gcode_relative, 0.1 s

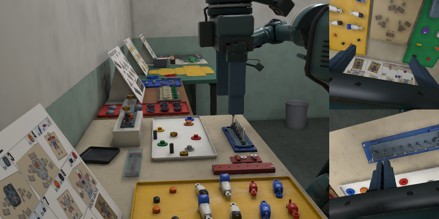R 289 -317 114, 0 0 -100, -3 100 0, 3. L 426 375 305, 0 0 -100, 0 100 0, 110. Base. Camera 514 903 429, 2 -97 -26, -100 -1 -4

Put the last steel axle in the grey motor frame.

T1 G91 G1 X0.2 Y0.2 Z-3.1 A0.0 B0.0 C0.0 S0.0
